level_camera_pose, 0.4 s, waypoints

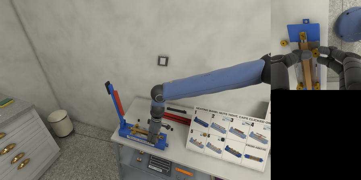R 120 676 466, 0 100 0, -44 0 -90, 12, tips 0 -21 158, 15 14 161, -15 13 161. Camera 760, 0 54 84, 100 0 0
R530669366500600500456500410012t500500500i500500500m500500500

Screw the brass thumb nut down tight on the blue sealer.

R530669367500600500406500465000t500507496i500494497m500493496
